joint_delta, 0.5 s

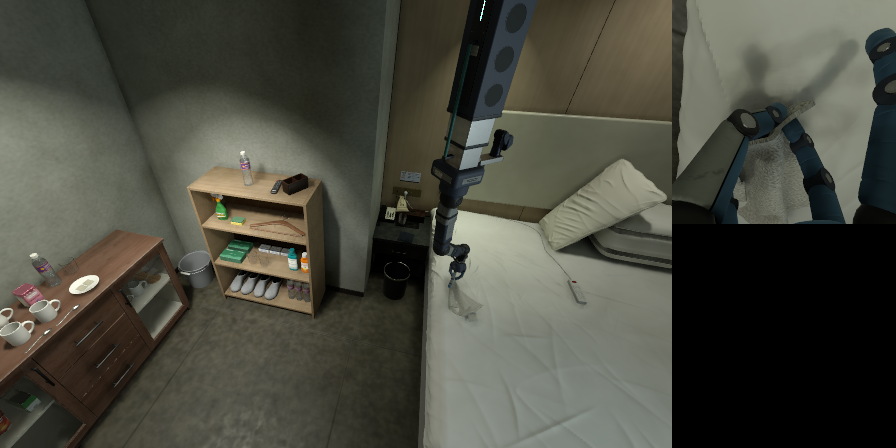R joints -10 -1 71 -1 -70 69, 265 51 29, 0 0 -100, 53 -85 0, 0, tips 0 -7 149, 90 0 145, -1 8 148, -101 0 140. Torso joints 474. Base. Camera -997 -971 1529, 30 75 -60, 93 -37 0

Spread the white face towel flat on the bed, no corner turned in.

R499500500502500500500t500533476i501500500m501459465r499500499 B501500499
